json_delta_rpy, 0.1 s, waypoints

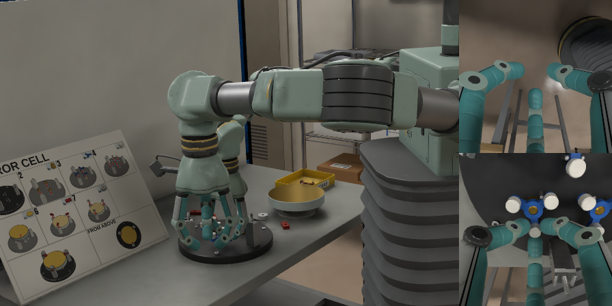R 497 -134 54, 0 0 -100, -95 -32 0, 13, tips 0 -16 146, 13 7 147, -12 7 146. L 533 264 210, 0 0 -100, 0 -100 0, 29, tips 0 23 146, 20 -11 147, -19 -11 147. Base. Camera 491 1294 647, 0 -96 -27, -100 2 -6

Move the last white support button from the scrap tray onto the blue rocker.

{"right": {"position": {"x": 0.1, "y": 0.1, "z": 0.0}, "grip": 0.15, "thumb": {"thumb_x": 0.0, "thumb_y": -4.5, "thumb_z": 0.0}, "index": {"index_x": 4.6, "index_y": 2.5, "index_z": 0.0}, "middle": {"middle_x": -4.6, "middle_y": 2.5, "middle_z": 0.0}}, "left": {"position": {"x": 0.1, "y": -0.3, "z": 0.0}, "rotation": {"roll": -0.1, "pitch": -0.1, "yaw": 0.0}, "thumb": {"thumb_x": 0.0, "thumb_y": 0.2, "thumb_z": 0.1}, "index": {"index_x": 0.4, "index_y": -0.1, "index_z": 0.1}, "middle": {"middle_x": -0.3, "middle_y": -0.1, "middle_z": 0.1}}, "base": {"forward": 0.0, "left": 0.3, "turn_left": 0.1}}
